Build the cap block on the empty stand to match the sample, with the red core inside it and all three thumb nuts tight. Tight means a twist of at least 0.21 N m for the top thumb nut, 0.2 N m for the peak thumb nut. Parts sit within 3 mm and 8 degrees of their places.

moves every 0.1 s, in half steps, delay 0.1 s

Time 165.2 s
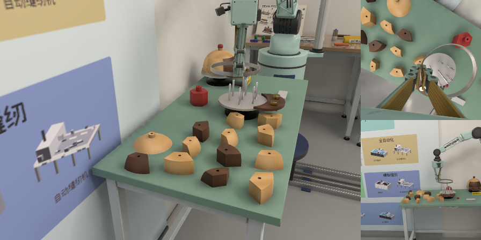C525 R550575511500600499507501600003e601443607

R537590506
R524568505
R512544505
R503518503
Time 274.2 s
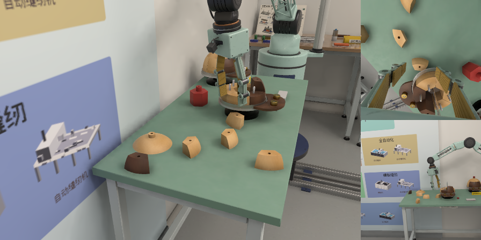C525 R543596505514598510451498587100e587469591

R496540499498500499500
R500516500
R500506500
hold
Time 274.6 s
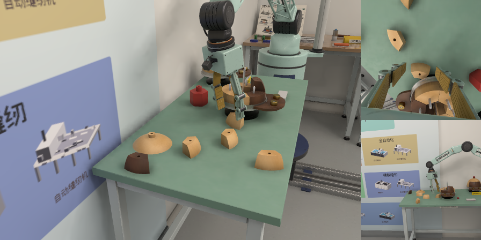C525 R542607504518598511450500586100e583477588

hold
hold
R502506501
R503512500
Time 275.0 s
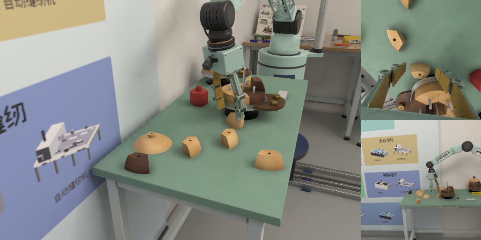C525 R542606504517598510450500587100e583476588

R504524501
R506534502
R507538504
R507536504
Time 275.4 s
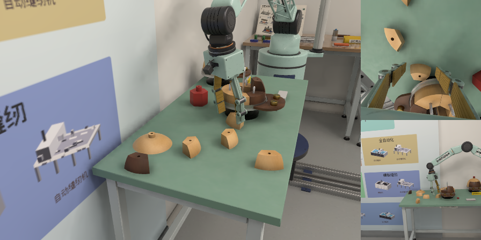C525 R543611505517598510450500587100e583478587

R505526504
R503518503
R502508501
R500504500
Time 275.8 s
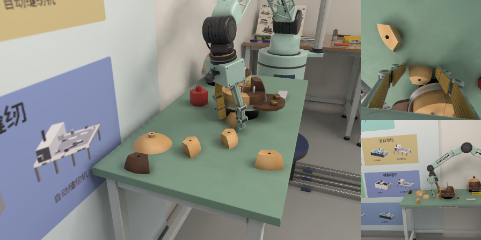C525 R544618506517598511450500587100e583480586

hold
R500500500500500500460
R500500500500500500460
R500500500500500500460
R500500500
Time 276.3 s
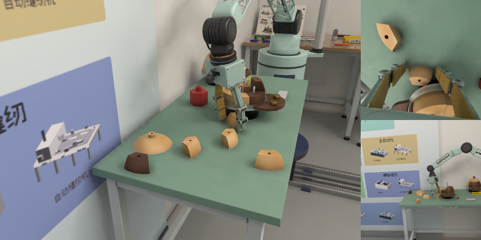C525 R544618506517598510450500587100e583480586

R500500500500500500460
R500500500500500500490
R500500500500500500490
R500500500500500500490
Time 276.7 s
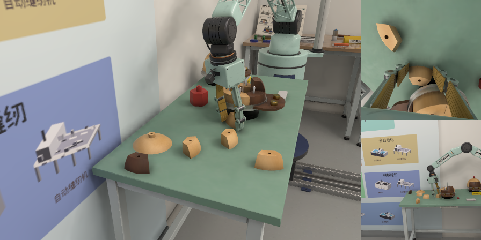C525 R544618506517598510450500587081e583480586

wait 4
R496498489
R492496479
R489496477
R490498481
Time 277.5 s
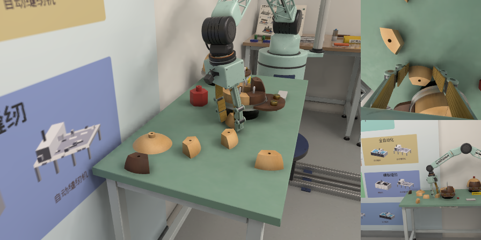C525 R543617503517598511450499587081e582482585

R495500488
R498496496
R500480500
R500460500497502500500
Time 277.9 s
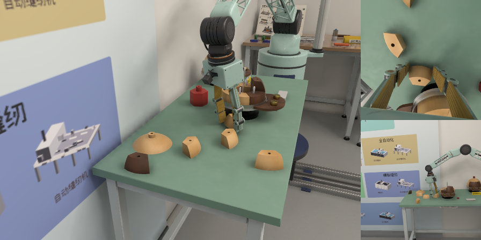C525 R542617500517598510450500587081e582485584

R500432506500506500500
R501408511500508500500
R503394518502514501500
R503394524502520501500
